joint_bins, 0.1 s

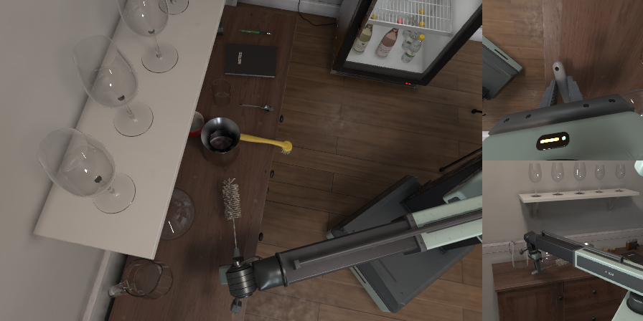R joints 19 311 -10 -91 -81, 814 -315 68, -8 -16 -98, 88 -47 0, 23. Torso joints 620. Camera 864 -254 1222, -21 -29 -93, -83 56 1

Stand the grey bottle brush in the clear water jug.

128 128 127 128 128 0 136
